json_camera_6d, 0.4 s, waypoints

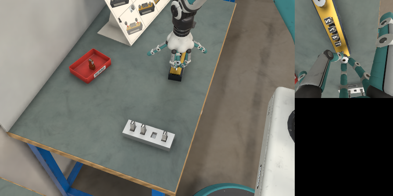R 123 -147 1166, 1 61 79, 6 79 -61, 22, tips 0 -15 146, 112 -36 130, 12 16 149, -13 17 149, -113 -37 129. Base. Camera 1783, 0 -61 -80
{"arm": {"position": [0.123, -0.147, 1.166], "rotation": [0.998, -0.053, 0.032, 0.061, 0.791, -0.608], "gripper": 0.022, "thumb": [0.000, -0.015, 0.146], "index": [0.112, -0.036, 0.130], "middle": [0.012, 0.016, 0.149], "ring": [-0.013, 0.017, 0.149], "little": [-0.113, -0.037, 0.129]}, "base": [0.000, 0.000, 0.000]}

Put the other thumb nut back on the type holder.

{"arm": {"position": [0.120, -0.142, 1.172], "rotation": [0.985, -0.139, 0.100, 0.171, 0.782, -0.599], "gripper": 0.007, "thumb": [0.000, -0.012, 0.145], "index": [0.112, -0.036, 0.129], "middle": [0.010, 0.013, 0.147], "ring": [-0.011, 0.014, 0.147], "little": [-0.113, -0.037, 0.129]}, "base": [0.000, 0.000, 0.000]}
